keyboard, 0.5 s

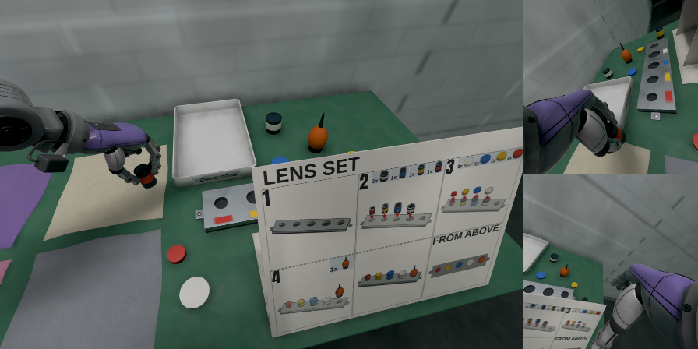R 319 39 185, 0 100 0, 21 0 98, 96, tips 15 -12 123, 21 106 124, 4 106 125, -13 107 122. L -240 368 313, 0 100 0, -61 0 -79, 23, tips 16 -27 124, 24 -63 125, 6 -65 125, -10 -43 56. Base. Head 12 50. Camera 483, 0 77 64, 100 0 0

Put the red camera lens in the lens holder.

L> d86 f11 s10 e8 x15
